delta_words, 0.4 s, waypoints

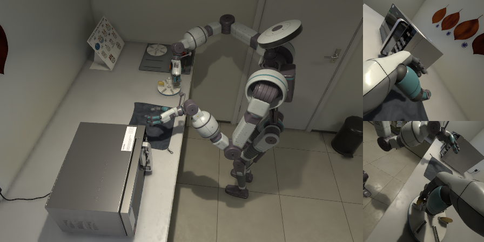R -7 1366 1668, 0 100 0, -14 0 -99, 0, tips 21 47 152, 34 66 154, 9 67 154. L -169 1248 1213, -90 26 36, 37 0 93, 56, tips 21 -20 153, 34 -96 154, 9 -96 154. Base. Camera 1439, 1 73 68, 100 -2 0

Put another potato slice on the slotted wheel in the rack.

R left 1 down 2t501509497i499495498m500495498 L near 1 open 1t500499500i500500500m500500500 B500500500
